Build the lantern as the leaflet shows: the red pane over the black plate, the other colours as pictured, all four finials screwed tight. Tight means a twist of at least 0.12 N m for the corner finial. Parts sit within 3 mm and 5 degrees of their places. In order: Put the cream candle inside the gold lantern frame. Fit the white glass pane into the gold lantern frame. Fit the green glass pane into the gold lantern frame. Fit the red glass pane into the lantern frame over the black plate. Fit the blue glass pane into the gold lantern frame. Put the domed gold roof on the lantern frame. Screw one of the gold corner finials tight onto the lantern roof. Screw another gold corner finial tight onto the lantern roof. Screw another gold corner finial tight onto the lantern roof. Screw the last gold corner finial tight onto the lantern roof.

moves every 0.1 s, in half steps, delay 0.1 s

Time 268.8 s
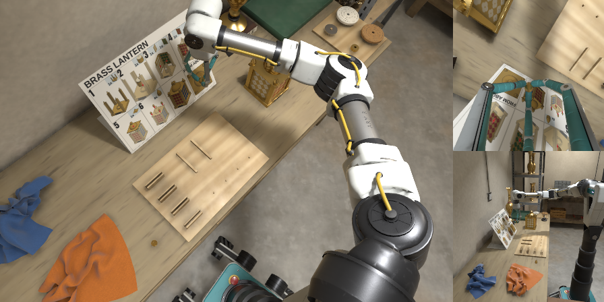C567 R505715409499600500438499421014t500488699i511507699m487507699e585642360

R601460579501444498500t500512496i482492493m519488492
R604462578501444498500t500513496i480491493m521487491
R607464573501446498500e532466503
R611466568503446499500m520488491
R616470564503448499500t500511497i484494494m518490493
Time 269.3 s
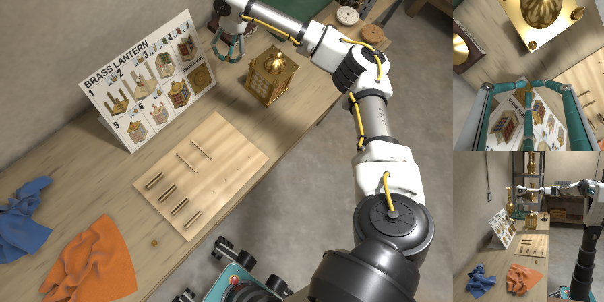C567 R527708426500600499475499403013t500488699i510507699m487507699e594635361

R618476558502448501500t500509497i487495495m515492494
R622480556502450501500
R625486549501452498500m516491494
R616498537501458498500t500510497i484494494m518489493
R593514524501466498500t500509498i486495495m516490494
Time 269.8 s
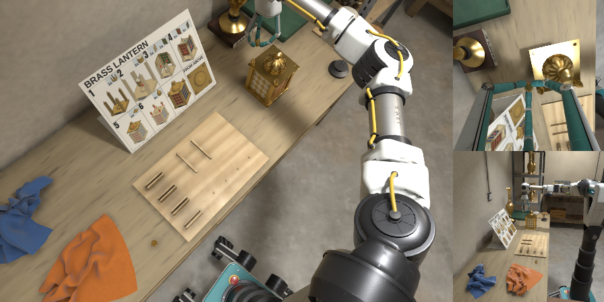C567 R552704439499600500511500401014t500488699i511507699m487508699e602631359

R563524513502476501500
R531524504t500509497m516491494
R512518499
R502510496501498498500
hold
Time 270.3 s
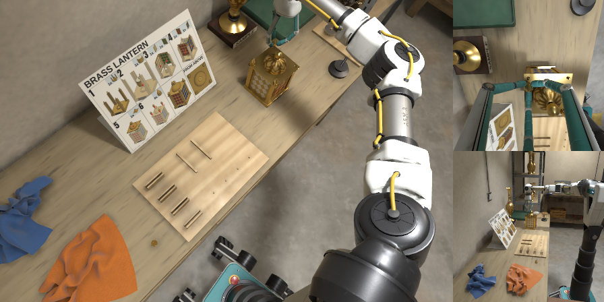C567 R562709442499600500525500403014t500488699i510507699m487508699e605631359

hold
hold
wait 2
Rm517491493
hold
hold
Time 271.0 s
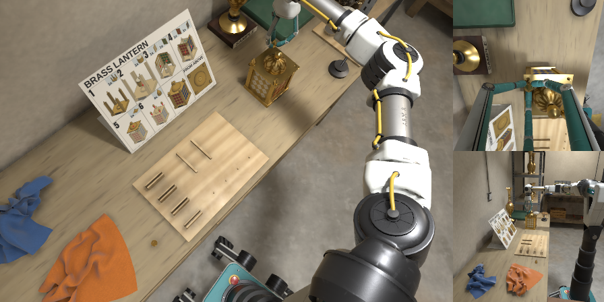C567 R563710442500600500525500403014t500488699i511507699m487508699e605632359

hold
hold
R499496493
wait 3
R502496496499500502500
Rt499508497m518490493
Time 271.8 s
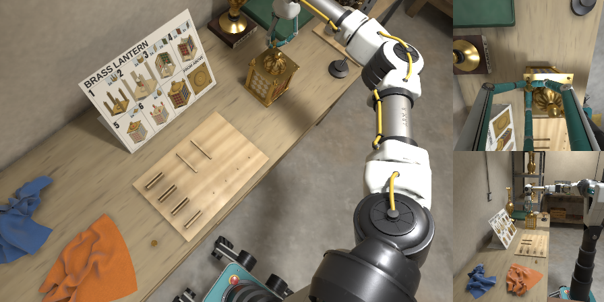C567 R562710442500600500525500403014t500488699i511507699m487508699e605632359

hold
R501498498
R502498501
R504500504
R506500505
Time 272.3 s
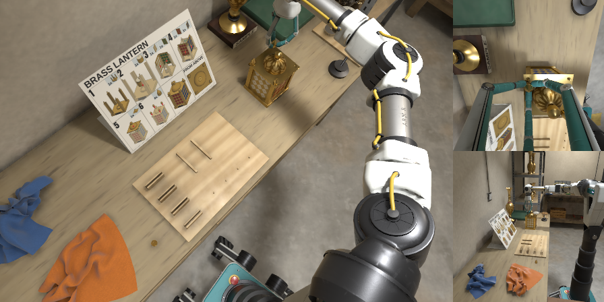C567 R563710442499600500525500403014t500488699i511507699m487508699e604632359

R506502505
R506504505
R505506503
R504508500
R502508496
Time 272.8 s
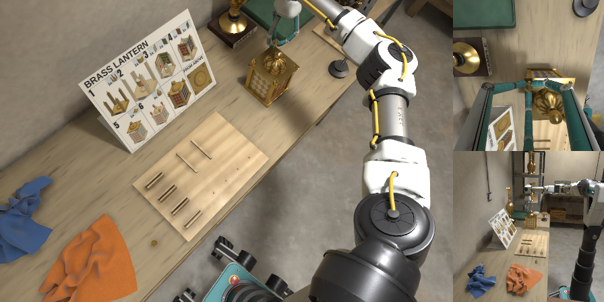C567 R564711444499600500525500403014t500488699i511507699m487508699e602633359

R500508496
R500508496
R500506496
R500504496
R500504496
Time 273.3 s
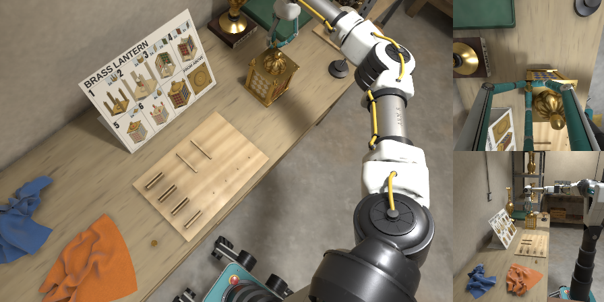C567 R564714445499600500525500403014t500488699i511507699m487508699e602634359

Rt499508498i487495495m519491492
R500502496
R500502496t499509497i485494494m520490492
R500504496t499509497
R500496496t499511496i482492493m521489491
Rt499512496i481492492m522488491
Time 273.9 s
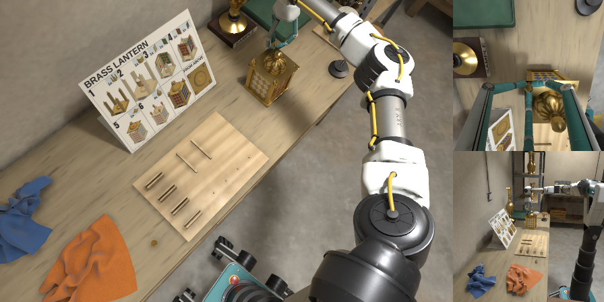C567 R564715444499600500525500403013t500488699i511507699m488508699e602634359

Rt499512496
Rt499512496
Rt499512496
hold
R500498496500502500500
R501498494500534500500t499508497i486494495m518491493
R501496494500580500500t499506498i488496496m516492494
R501496494500620500500t499506498m515492494
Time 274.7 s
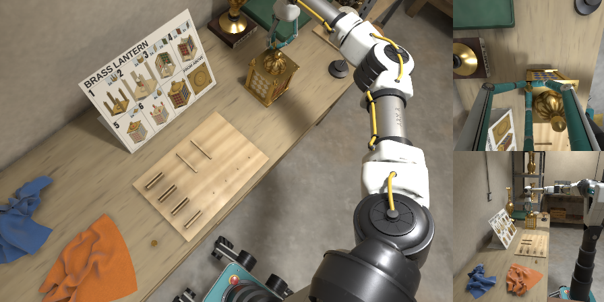C567 R564715444499600500516500401013t500488699i511506699m488508699e602634359

R501496494500640500500t499507498m517489493
R501496494498646499500t499508498i485497495m518488492
R501496494498648499500t499509497i483496494m520487491
R501496494498648499500t499511496i481495493e486502502
R499496493500648500500t499511496
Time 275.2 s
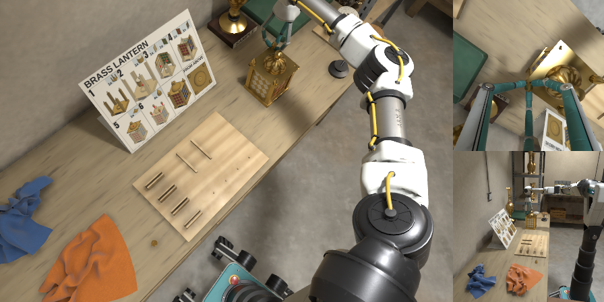C567 R564715444500600500425499434013t500488699i512506699m489508699e602635359

R499496493500648500500t499511496m519488492
R499496493500646500500t499511497
R498496495499646502500
R496496494499646502500
R496496496499648502500
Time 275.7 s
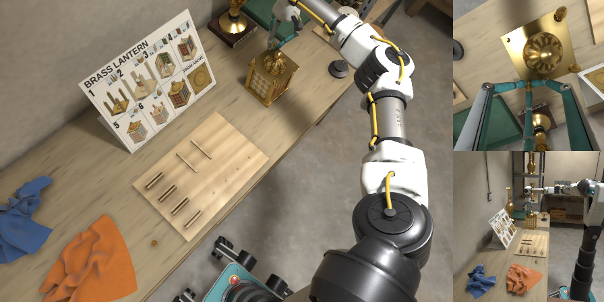C567 R564715444500600500406500535013t500488699i511506699m488508699e603636359

R497496496498648499500
R497496496498648499500e480504504
R497494496500646500500t499511496i482496494m519488492
R499494497500646500500
R499494497500648500500
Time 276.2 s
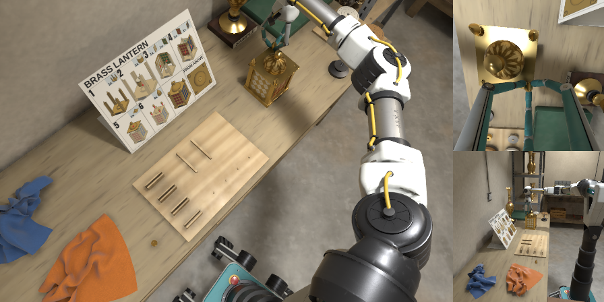C567 R563715444500600500486500599013t500488699i511506699m488508699e602636359

R499494497500648500500
R499494497500648500500
R501494498500646500500
R501494498500648500500
R501494498500648500500e483506503
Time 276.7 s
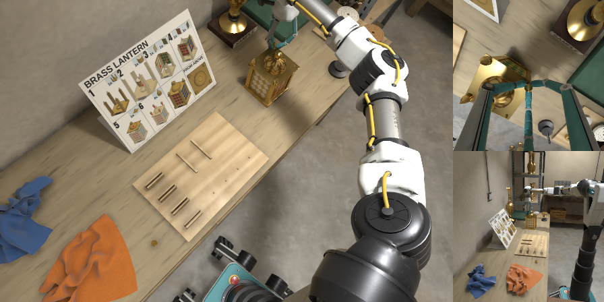C567 R563715444500600499581501559013t500488699i510507699m487508699e600639359

R502494496500648500500
R502494496500646500500
R502494496500646500500t499509497i484496494m518489492
R502494496500616500500t500504499i493498498m508495497
R502494496500572500500t500499500i500499500m499500500
